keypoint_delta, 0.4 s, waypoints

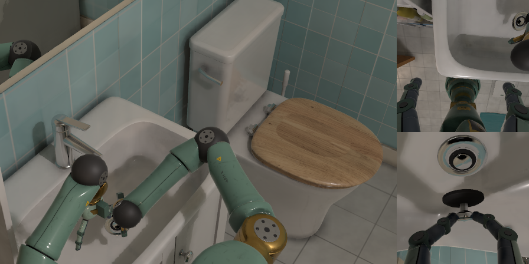R -124 1242 1057, -20 67 71, -96 0 -28, 14, tips 0 -11 96, 0 14 96. L -145 1030 808, 0 100 0, 53 0 85, 83, tips 0 50 96, 0 -49 97. Camera 2021, 4 68 74, 100 -7 0

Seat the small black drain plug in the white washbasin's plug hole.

R496516480497499496523499506t500519489i500472483 L500500500500500499500500499
